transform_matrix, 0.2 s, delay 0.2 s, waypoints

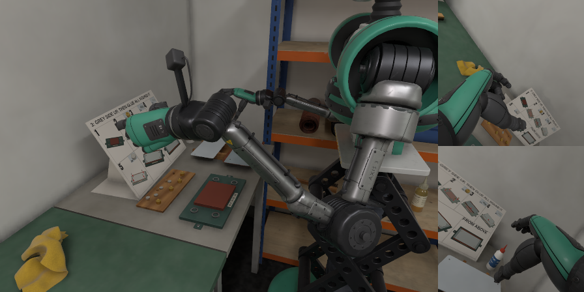R 477 -279 207, 71 -1 -70, 70 0 71, 96, tips 15 -12 123, 21 106 124, 4 106 125, -13 107 122, -28 104 102. L 499 316 378, 56 -82 -15, -76 -57 31, 53, tips 15 2 125, 15 -89 126, 6 -44 74, -10 -40 66, -21 -39 60. Base. Camera 178 829 579, 26 -87 -43, -96 -28 -1
right matrix: 0.006 0.703 0.712 0.477 1.000 -0.002 -0.006 -0.279 -0.003 0.712 -0.703 0.207; gripper: 0.096; thumb: 0.015 -0.012 0.123; index: 0.021 0.106 0.124; middle: 0.004 0.106 0.125; ring: -0.013 0.107 0.122; little: -0.028 0.104 0.102
left matrix: 0.340 -0.758 0.557 0.499 0.061 -0.573 -0.817 0.316 0.939 0.312 -0.148 0.378; gripper: 0.053; thumb: 0.015 0.002 0.125; index: 0.015 -0.089 0.126; middle: 0.006 -0.044 0.074; ring: -0.010 -0.040 0.066; little: -0.021 -0.039 0.060
base: 0.000 0.000 0.000

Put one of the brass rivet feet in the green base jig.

right matrix: 0.007 0.699 0.715 0.477 1.000 0.000 -0.010 -0.278 -0.007 0.715 -0.699 0.207
left matrix: 0.455 -0.653 0.605 0.526 -0.135 -0.722 -0.678 0.251 0.880 0.227 -0.417 0.253; gripper: 0.022; thumb: 0.015 -0.021 0.125; index: 0.015 -0.069 0.126; middle: 0.006 -0.044 0.075
